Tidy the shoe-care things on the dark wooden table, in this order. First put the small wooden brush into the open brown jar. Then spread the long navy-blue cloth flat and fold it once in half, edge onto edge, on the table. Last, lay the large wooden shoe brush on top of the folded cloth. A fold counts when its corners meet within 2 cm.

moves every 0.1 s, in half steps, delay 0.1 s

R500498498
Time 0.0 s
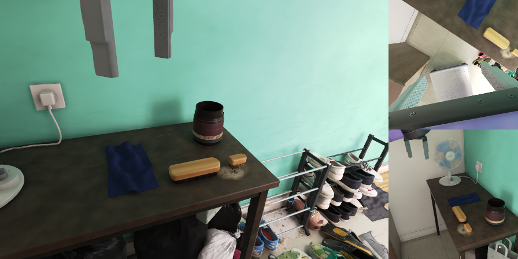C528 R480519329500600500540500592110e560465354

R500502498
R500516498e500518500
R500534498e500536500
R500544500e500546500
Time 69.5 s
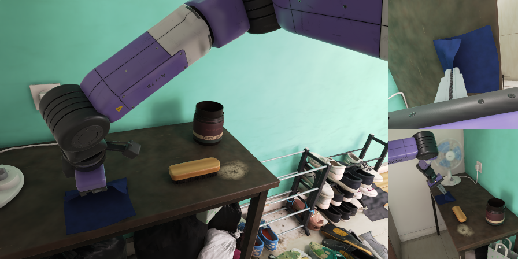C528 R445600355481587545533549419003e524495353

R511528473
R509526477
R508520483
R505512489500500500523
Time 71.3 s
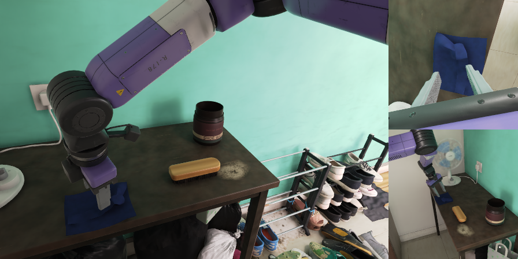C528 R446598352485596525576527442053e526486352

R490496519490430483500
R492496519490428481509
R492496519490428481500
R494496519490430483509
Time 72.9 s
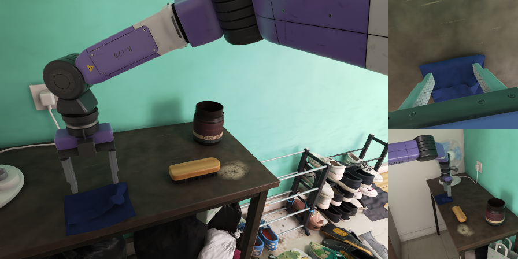C528 R441604362501600499591499541076e517500350

R494536501
R500520500
R500508498
hold
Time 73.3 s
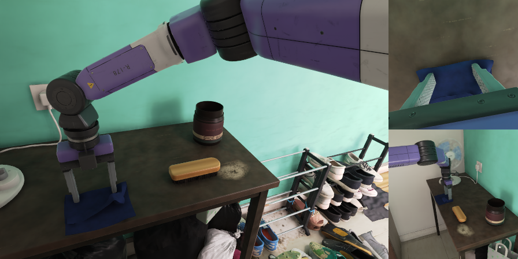C528 R440610362500600499591500541076e515504350

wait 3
R502500500
R502502498
R500504498
hold
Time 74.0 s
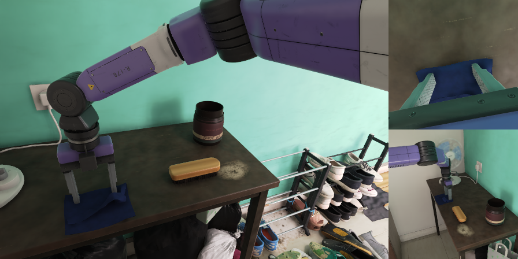C528 R440610362500600499591500541076e515504350

R502502496
R505502491
R508500481
R512500469500502498500
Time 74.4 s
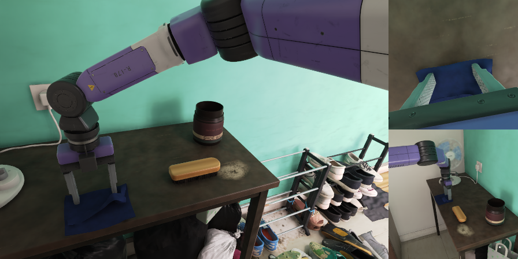C528 R441610360500600500591500542076e516503350

R514502463
R517500462500502500500
R519500460500504500500
R517500458
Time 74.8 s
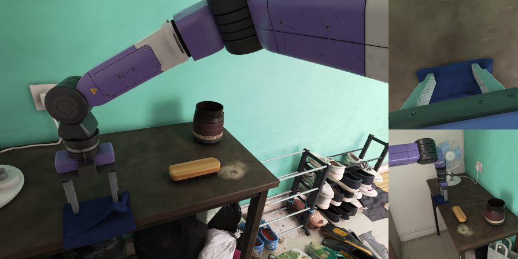C528 R444610352500600500592500539076e518500351

R517500458498502500500
R517500460
R516502464500502498500
R514502467500504498500
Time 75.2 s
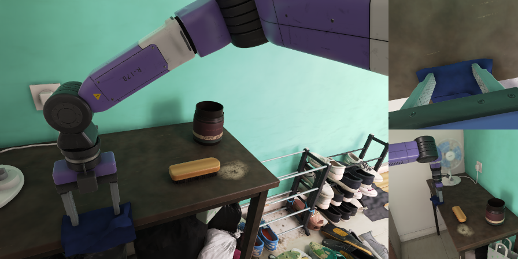C528 R447610344500600500592500538076e519498351

R511500475
R508500485
R502502496
R499502506
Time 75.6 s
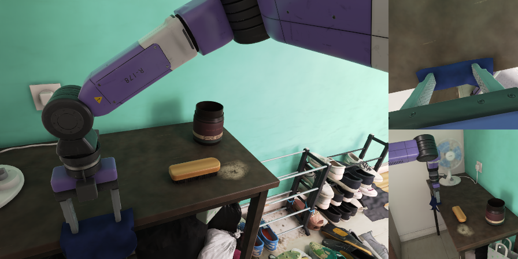C528 R448610341500600500593500537076e520497351

R494500517
R488500531
R483502540
R483502544
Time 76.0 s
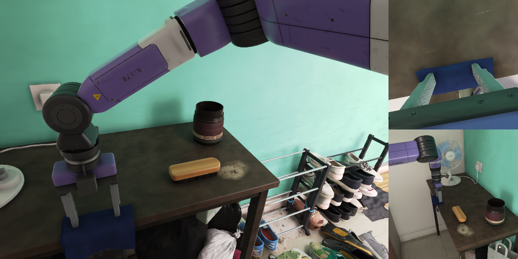C528 R446610347500600499593500537076e519499351

R484502549
R482502548
R482502548
R483502546
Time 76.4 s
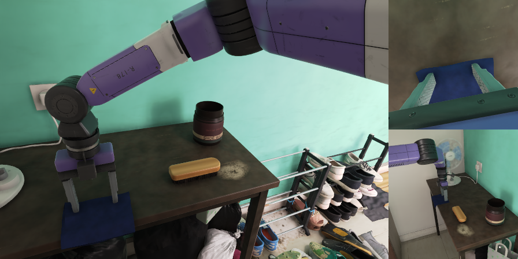C528 R442610357500600499593500537076e517503350

R483502546
R483502544
R488502537
R491502525
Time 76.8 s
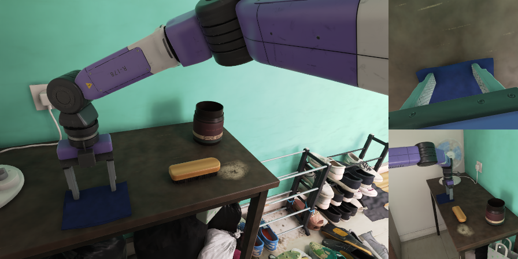C528 R438610366500600499593500537076e513506349

R496502516
hold
hold
hold
R500492500
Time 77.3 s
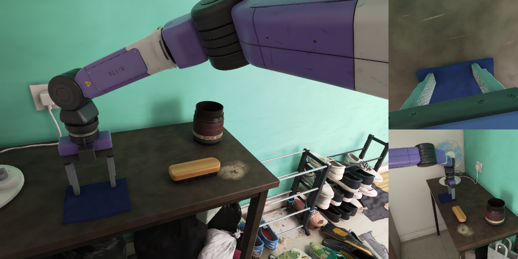C528 R437610368500600499593500537076e512507348

R502480500500502500500
R510464501500508500500
R524454503502516500500
R545456509502532500500
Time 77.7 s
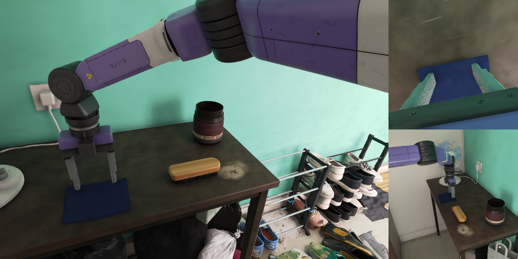C528 R440604369500600500595500531076e516502350

R565464516500548500500
R580470519500560500500
R588474518500566500500
R590476519500568500500
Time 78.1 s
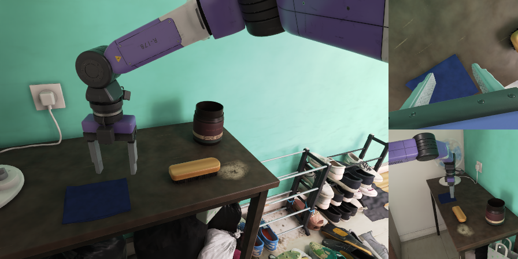C528 R456597373500600501599500488076e531492354

R590478521500568500500
R590478521500566500500
R590478519498566500500
R590478519498568500500
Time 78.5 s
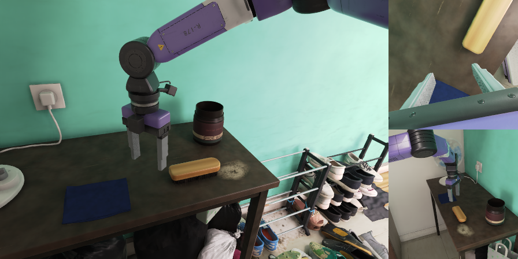C528 R477593378500600501580500440076e548484355

R590478521500566500500e579484495
R584486518500558500500
R579498517500550500500
R565512514500534500500
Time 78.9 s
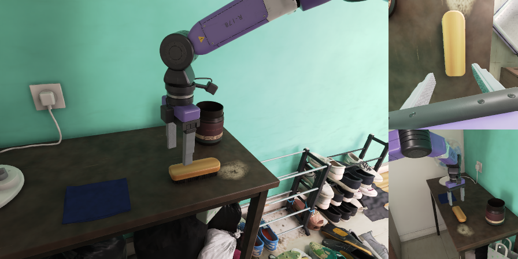C528 R495591382500600501545501411076e564480353

R551524510498520500500
R532524506
R518516502
R508508501
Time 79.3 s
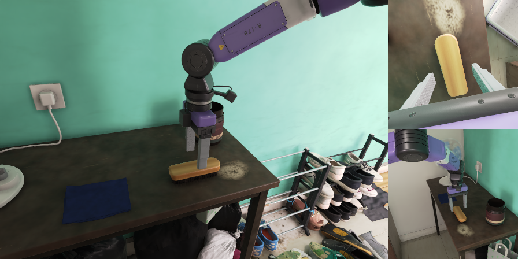C528 R503596384500600500537500407076e569482353

hold
hold
hold
R500504500
R500512500502500500497
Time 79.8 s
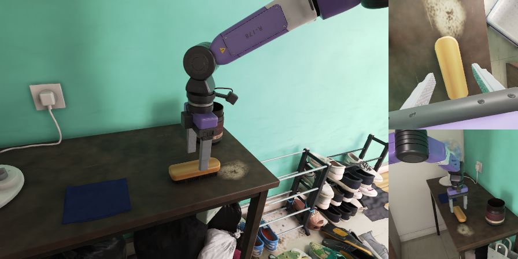C528 R504597384500600500537500407076e569483353

R498520500
R498526498500500500500
R500528498
R500524500
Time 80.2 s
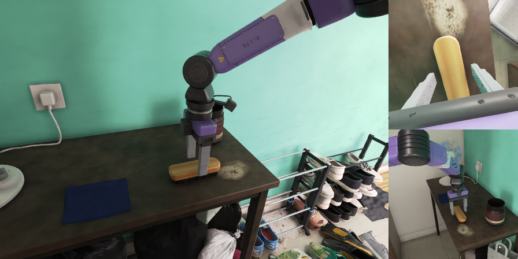C528 R504603384500600500537500407073e568487354

R498516500
R500508498
R500502498
hold
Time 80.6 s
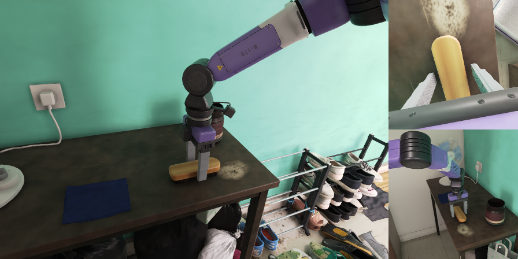C528 R503606384500600500537500407073e567489355

R500498498500500500467
hold
hold
hold
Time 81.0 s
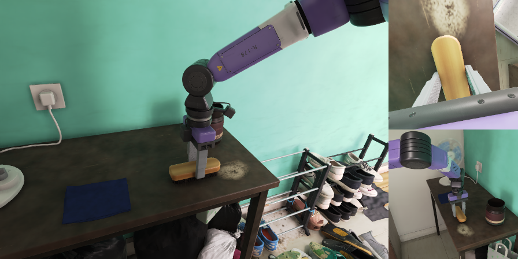C528 R503606384500600500537500407048e567489355

hold
hold
R500486500
R498474498
R483462492
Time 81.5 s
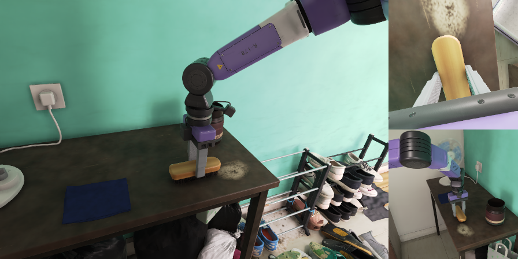C528 R503603384500600500537500407048e567487354

R464456484
R437464473
R412474462
R394482455
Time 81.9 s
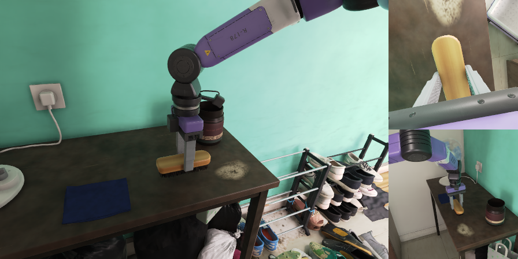C528 R490596379500600500537500407048e558483355

R389486453
R387488451
R387490451
R391492453
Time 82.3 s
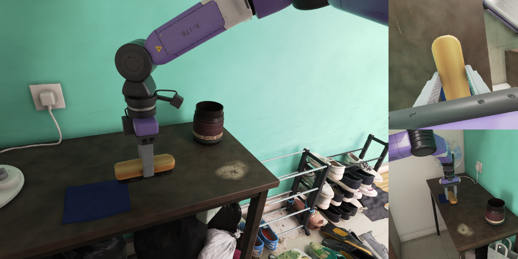C528 R465594368500600500537500407048e538485354

R396494458
R414502464
R435508470
R458508481
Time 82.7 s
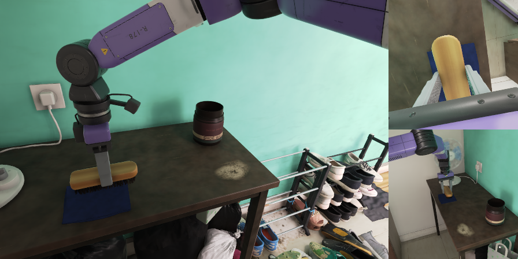C528 R445595360501600500537500407048e521489351

R477506489
hold
hold
hold
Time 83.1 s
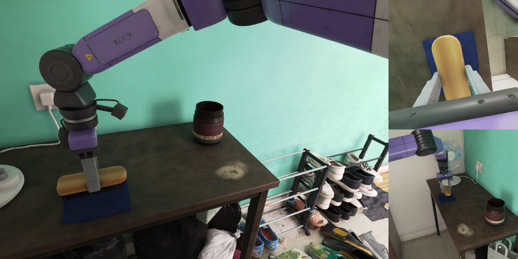C528 R442596359500600500537500407048e518491350

R498504498500504500500
R496514498500508500500
R495524495500510500500
R495528495502510500500
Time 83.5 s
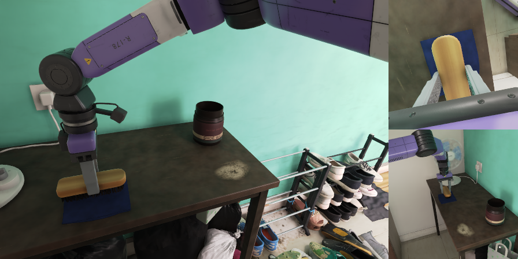C528 R441600359500600500532500405048e517493350

R498526498502508500500
R500520498
R500512498
R500506498500500500522
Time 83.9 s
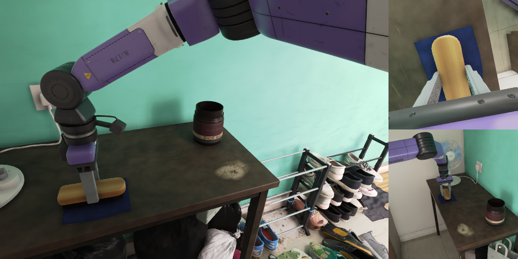C528 R441605358500600501529501404048e515496350

hold
hold
hold
hold
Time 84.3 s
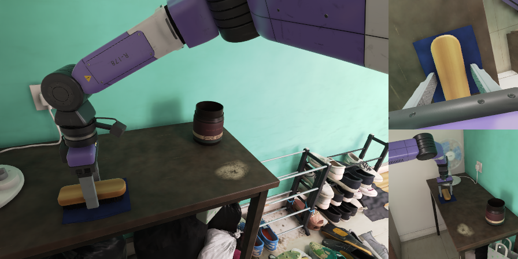C528 R441606358500600500529500404070e515496350

hold
R500488500
R500476498
R502456496
R505440493500500500504
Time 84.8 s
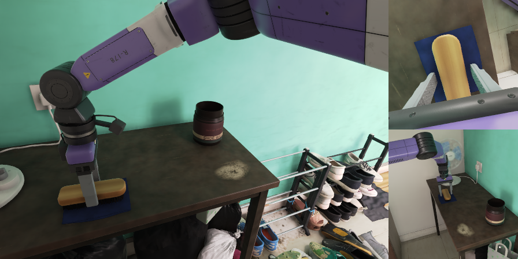C528 R441602358500600501529501404070e516493350

R508432483
R514430467500500500511
R520430448
R526434437498500500506
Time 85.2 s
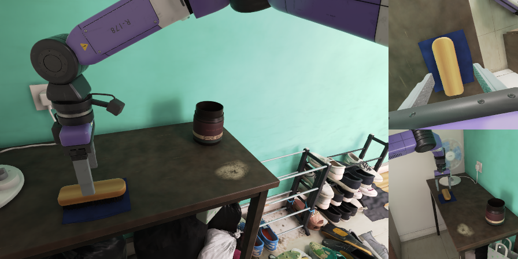C528 R443588353500600501529501404081e521481349

R526440435
R523446440498500498503e526472499
R517460456e520490502
R511476473e512492501
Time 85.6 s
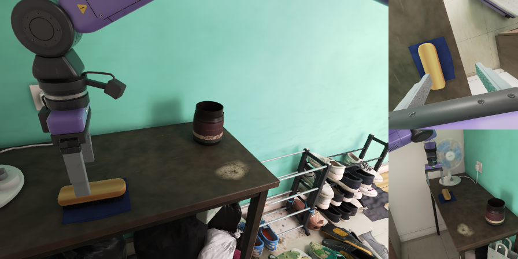C528 R448575339500600501529501404090e526473349

R506486487500500500500
hold
hold
hold
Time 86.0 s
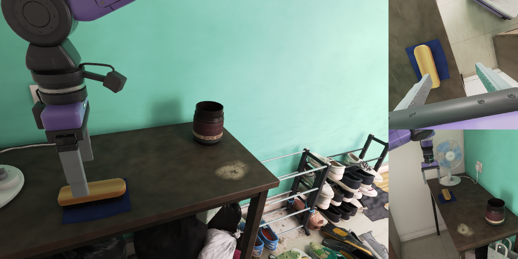C528 R449573337500600501529501404090e527472349

hold
hold
hold
hold
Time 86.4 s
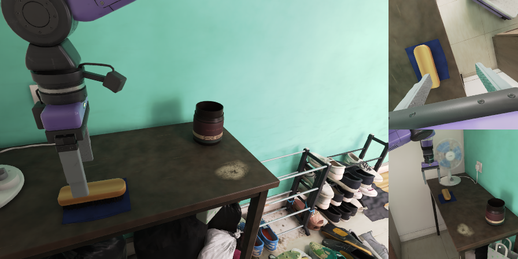C528 R449573337500600501529500404090e527472349

hold
hold
hold
hold
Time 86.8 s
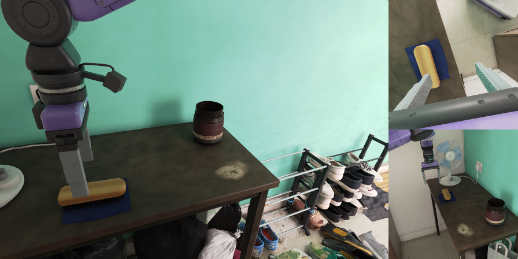C528 R449573337500600501529500404090e527472349

done
